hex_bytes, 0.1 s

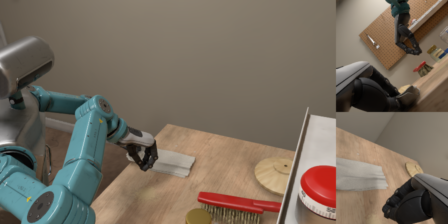R -98 555 713, -1 100 0, 95 1 31, 0, tips 14 47 123, 22 51 125, 6 51 124. L -138 615 875, 68 61 -40, -53 79 31, 0, tips 15 -41 125, 22 -51 126, 3 -48 126. Camera 642, -2 48 88, 100 5 0

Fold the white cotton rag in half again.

800800800800800800FFB800800800800800800800800800800800800800800800FEB800800800800800800800800800
